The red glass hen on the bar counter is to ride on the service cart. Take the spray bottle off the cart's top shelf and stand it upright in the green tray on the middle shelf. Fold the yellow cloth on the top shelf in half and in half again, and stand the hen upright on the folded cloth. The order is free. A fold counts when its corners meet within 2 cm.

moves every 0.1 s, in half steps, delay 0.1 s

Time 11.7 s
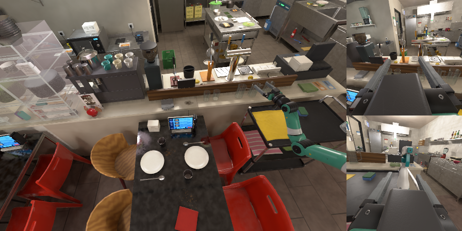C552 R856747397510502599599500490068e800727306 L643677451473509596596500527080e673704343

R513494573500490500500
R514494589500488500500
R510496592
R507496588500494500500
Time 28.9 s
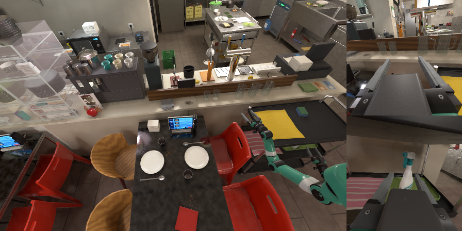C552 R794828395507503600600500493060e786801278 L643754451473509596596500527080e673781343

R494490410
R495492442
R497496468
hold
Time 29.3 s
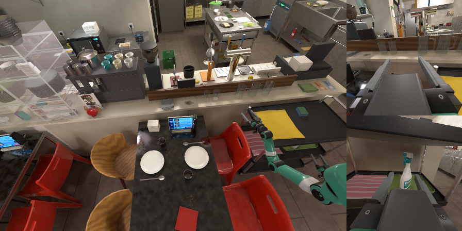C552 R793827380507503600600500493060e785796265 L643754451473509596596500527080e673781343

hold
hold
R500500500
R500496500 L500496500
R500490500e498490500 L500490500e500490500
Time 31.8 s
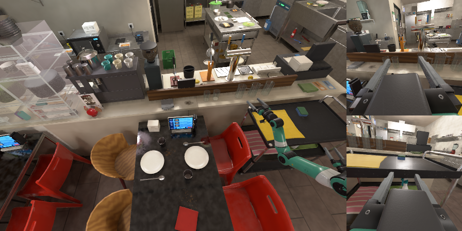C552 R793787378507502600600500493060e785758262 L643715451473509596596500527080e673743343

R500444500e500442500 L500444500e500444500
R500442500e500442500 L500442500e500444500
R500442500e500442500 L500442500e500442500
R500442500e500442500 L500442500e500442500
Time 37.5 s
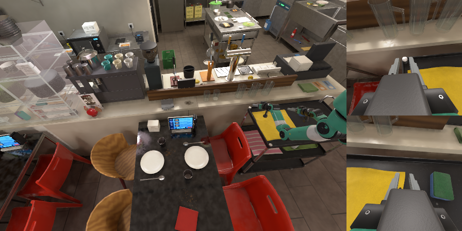C552 R758778476496567575600501504027e774729371 L678769482494568574600501507027e680724376

R481508521486500498500 L525552478
R489504510492500499500
L505510495496500499500
hold
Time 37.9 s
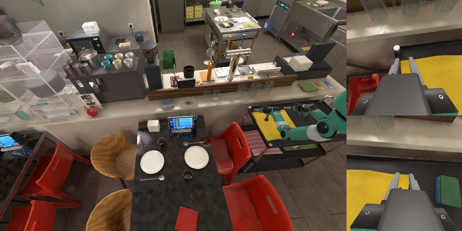C552 R754780480497574567600500504027e771725380 L683780478497574568600501504027e682724376

hold
hold
R501516506494500499500 L501516506494500499500
R502532514488500500500 L502532514490500500500
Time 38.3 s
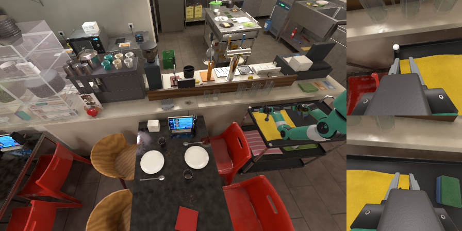C552 R753780480497574567600500504027e771725381 L684780477497574567600500504027e682724376

R503548522484500498500 L503548522484500498500
R502554526482500499500 L506554523482500499500
R503552520484500498500 L505552519482500499500
R502542514486500500500 L504544514486500500500
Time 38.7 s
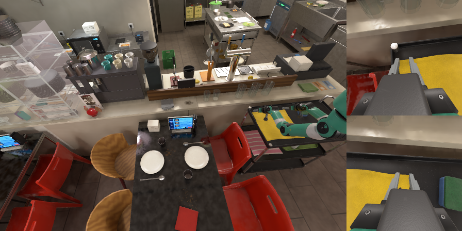C552 R754786483498579561600500504027e770721388 L684786480497579562600500504027e682720384

R501532508 L501534508490500500500
R501524504494500501500 L501526504
R500516502
L500508500
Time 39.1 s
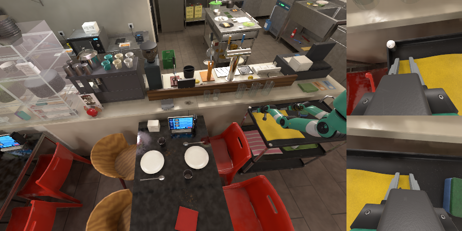C552 R754792485498582557600500504027e768716396 L685792482498583556600500504027e683713393

hold
R500502498
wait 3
R500504498 L500504498
R500504498500500500490 L500506498500500500490
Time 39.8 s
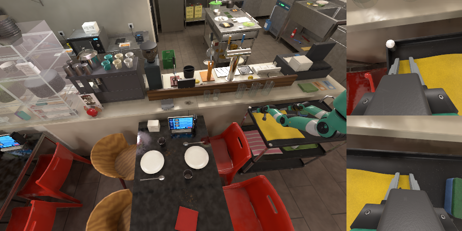C552 R754793485497583556600500504027e768715397 L685793482498583556600500504026e683711395

R498506498 L502506500
R496504499498500500490 L504504499500500500490
R493504497498500500492 L506504497498500500491
R493504497498500500492 L508504497498500500492
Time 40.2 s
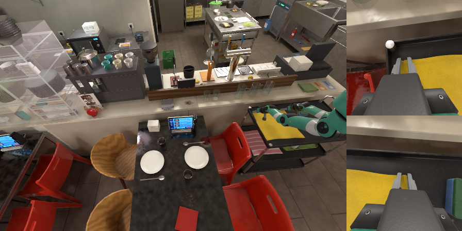C552 R753793485497583556600500504010e768715397 L685793483498582556600500504011e683711395

R493506497 L507504495498500500495
R495506497500500498495 L507504495
R495504497
L503506495
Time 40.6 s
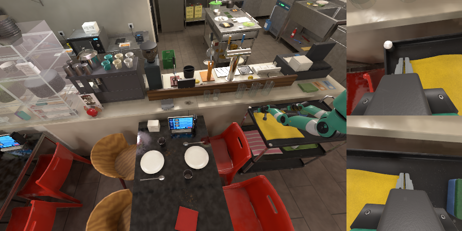C552 R752793486497583556600500504003e767714398 L686793483498583556600500504004e684710396

hold
L501506494498500500490
L499506494
hold
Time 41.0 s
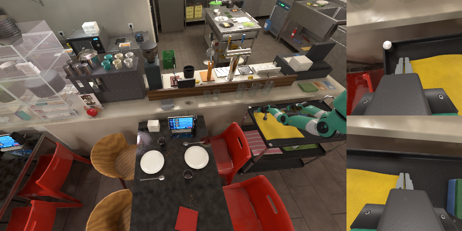C552 R752793485498583556600500504003e767714398 L687793483498583556600500504004e684710396

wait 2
R500490490506500501500 L498492488506498501500
R502474484512500502500 L499474482514498502500
R502454475523500503500 L500454474522498501500
R503436469529498504500 L501436467531500501500
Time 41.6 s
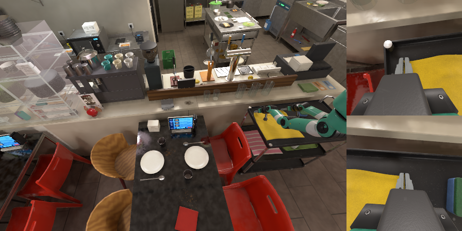C552 R752791484497581559600500505003e767717395 L687792481497581559600500504003e684714392

R505420457533498503500 L501420455535500501500
R509412438535496505500 L502412437535502501500
R510408420533496505500 L506408418534504499500
R512412407531496505500 L506410406532506499500
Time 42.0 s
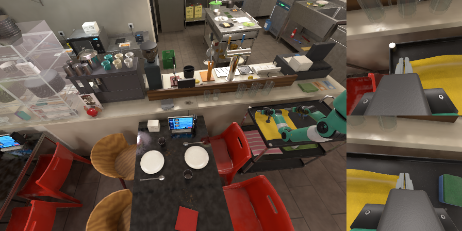C552 R753780477495570571600501506003e771726378 L687780474498570571600499504003e683725373

R512426395527494506500 L508426394530506497500
R513446385523492507500 L508444383526508496500
R513470377519492507500 L509470375519508495500
R513490373513490508500 L509490371513510494500
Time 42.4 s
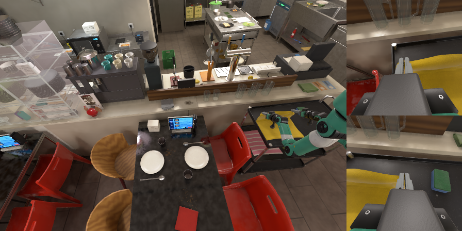C552 R754769461490559580599503510003e777731356 L689769458502559581600497500003e680731350

R513508375509490509500 L509508373509510495500
R514520379507490507500 L507522377507510493500
R513534385505490507500 L507534386505510493500
R512544391503490506500 L508542392503510493500
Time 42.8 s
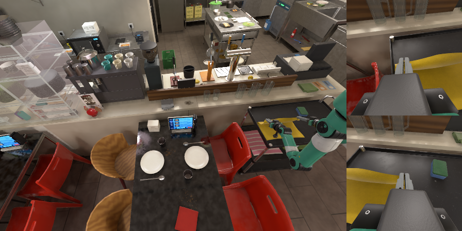C552 R756770441484555582599507515003e784730335 L690771438508555583600494494003e678730329

R511552399501490506500 L507550400501510494500
R510556405499490506500 L506556406501510496500
R509558416 L505558414499508496500
R507556426496494503500 L503556427498504498500
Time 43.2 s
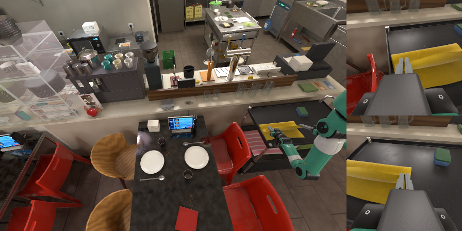C552 R757778426477554581597510521003e789725322 L691779423515554583599491489003e677726315

R505550441496496501500 L503550441496502499500
R505542455494498499500 L503542455494502501500
R504530471 L502528471
L500516484496500501500
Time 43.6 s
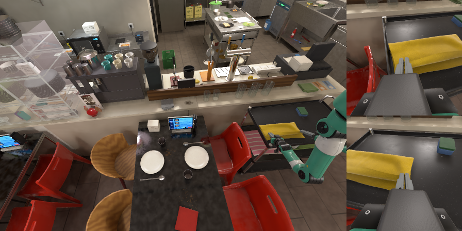C552 R758786417475555579597511523003e791722317 L692786414516555582599490487003e676724310

R501508494
hold
hold
hold
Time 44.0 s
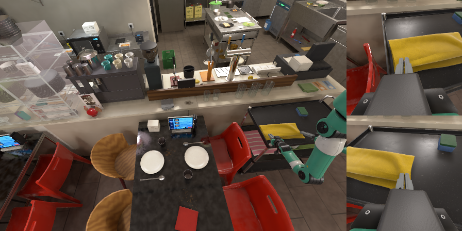C552 R758787415475556579597511522003e792722317 L692788413516556581599490488003e676723309

hold
R503500495500500500514 L497498494500500500515
R507500491500500500517 L495498491500500500517
R508498487 L494496487
R508492487 L496492486
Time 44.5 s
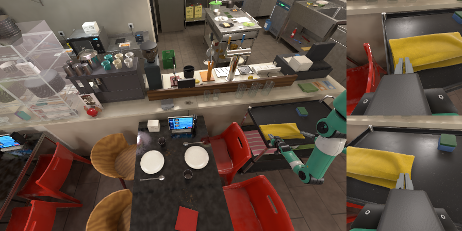C552 R758787415475556579597511522005e792722316 L691788412516557581599490488013e676723308

R504480489 L496480488
R503466491 L498466490
R501448494 L499446492
R499434494 L499432494
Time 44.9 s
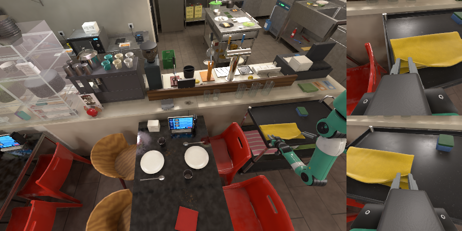C552 R759785413475556579597511522020e793720313 L691785410516557581599490488020e677722306

R499432496 L499432496
R500440498 L500440500
R500460500 L500460500
hold
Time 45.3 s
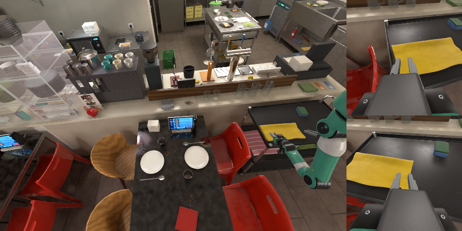C552 R759775412475557579597511522020e795718310 L691775409516557581599490488020e677719302

hold
hold
hold
B498500500
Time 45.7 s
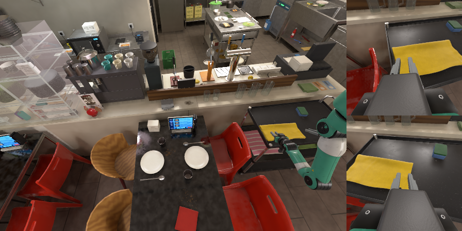C552 R759772412475556579597511522020e795717309 L691772409516557581599490488020e677719301

B490499500
B476496499
B461494499
L503502493 B451493499
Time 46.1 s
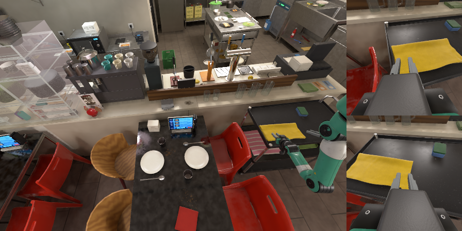C552 R760772406475556579597511522020e796717305 L692772404516556581599490487020e678719297

B449493499
L500500500 B455494499
B468495499
B485498500
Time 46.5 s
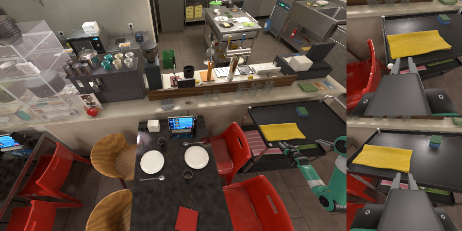C552 R765772385476556579597511522020e800717285 L697773383516557581599489487020e682719277

hold
hold
hold
hold
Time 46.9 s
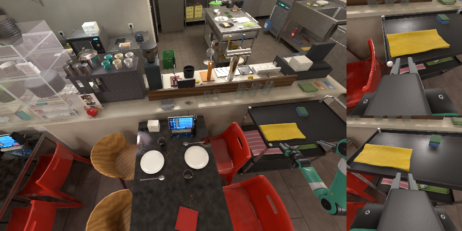C552 R765772384476556579597511522020e801717281 L697772382516556581599490487020e683719273

hold
R507500505500502498500 L517504516498504500500
R517500507500506498500 L537506533498508500500
R528500514499512496500 L565510557496514501500
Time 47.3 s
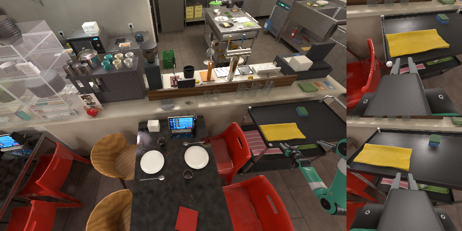C552 R766772384476556579597511522020e801717281 L698773383517557581599490486020e682719274

R539502518497514494500 L588512571496516501500
R545502519497518492500 L606514581496514503500
R550502521497518492500 L616516581497510505506
R550502521497518494500 L622516580497506509500
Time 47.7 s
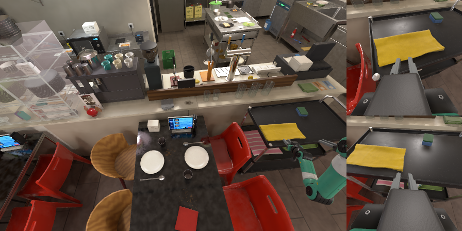C552 R772772387484558580599508514020e796718281 L711775393523559578597490479020e676725287

R552502520497518494500 L625512576500502510512
R550500521497518494500 L627508574502498512500
R549500519497516494500 L628506569502496512497
R551500518497516494500 L630506567504494514500
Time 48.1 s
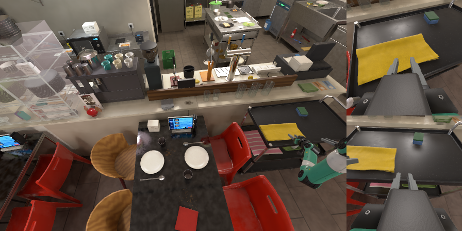C552 R779773390494560580600505504020e790719282 L730777405520560578598496478032e679731307

R549502519497516494500 L629506565504492514500
R549500519497516494500 L626512559502492514500
R547502517497514494500 L618516555502492514500
R543500516497512496500 L597518542500494512500
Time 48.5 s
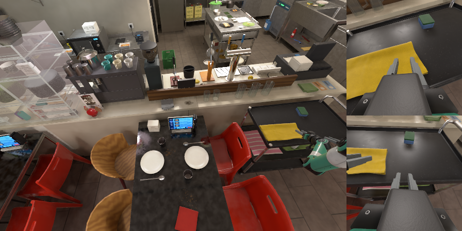C552 R787773393502561579600502496020e785721284 L750779415512559580598504483032e696730325

R532500513497510496500 L573516529500498510500
R521500507 L545512515
L523506507
hold
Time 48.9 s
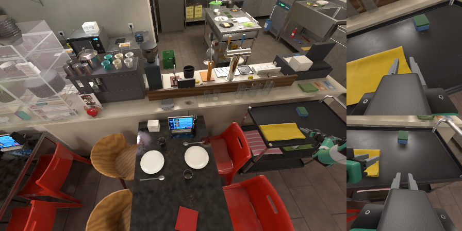C552 R792773395507562578600500491020e782722287 L761781420507559580598509485029e711724335

hold
L500502500498500500503
hold
hold
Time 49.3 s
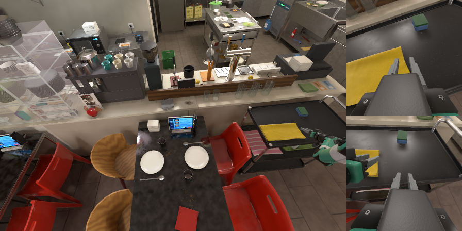C552 R792773395508562578600500490020e781722287 L762781420507560580598509484030e713724336

hold
hold
L501510504497498505500
L499520508491494509500
L498530510486492514500
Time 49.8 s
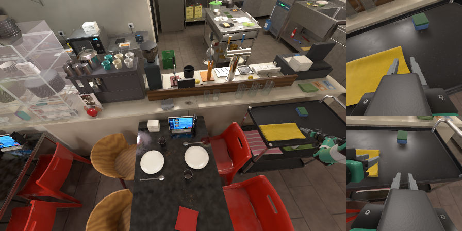C552 R792773395508562578600500490020e781722287 L762782420506561579598510485032e713724336

L498532512484490517500
L496536511482492515500
L497534509481494511500
L497528505484496504500
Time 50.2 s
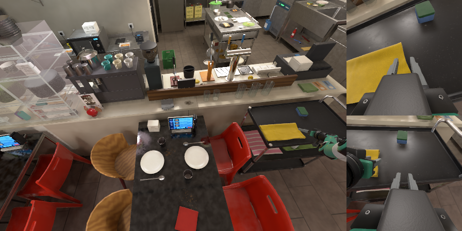C552 R792773395508562578600500490020e781722287 L762787422497567574598517488032e721718342

L498522502488500500500
L498518500489502496500
L500516500491502495500
L500514500491502495500
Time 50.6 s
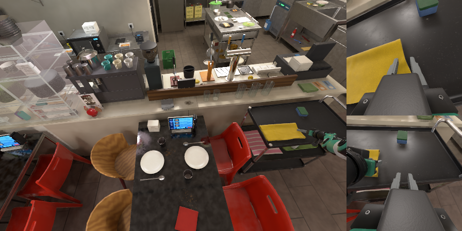C552 R792773395508562578600500490020e781722287 L761791423497572570598516487032e725713347

L500512500493502495500
L500508502
hold
hold
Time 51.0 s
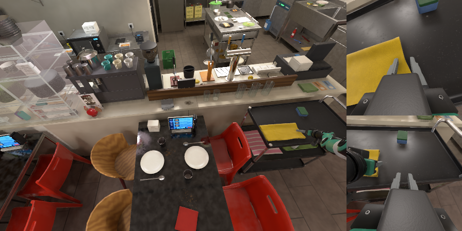C552 R792773395508562578600500490020e781722287 L761793423499574567598514486032e724713348

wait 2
L500502500
L500504500
hold
L500504498
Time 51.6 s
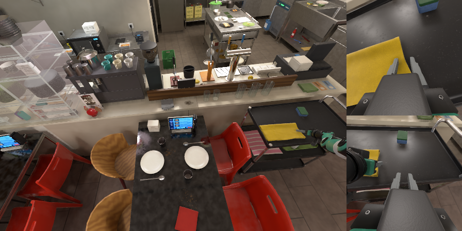C552 R792773395508562578600500490020e781722287 L761793423499574567598513486033e724712348

L498504498498500500492
L496504499
L494504499498500500488
L492504499
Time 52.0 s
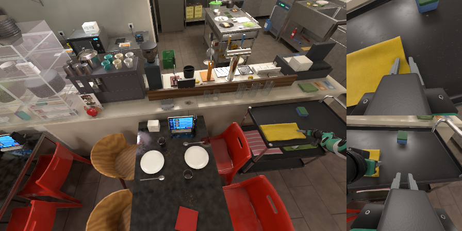C552 R792773395508562578600500490020e781722287 L761793423499574567598513486025e724712349

L491506497500500500492
L490506498
L491506495500500500495
L489506496
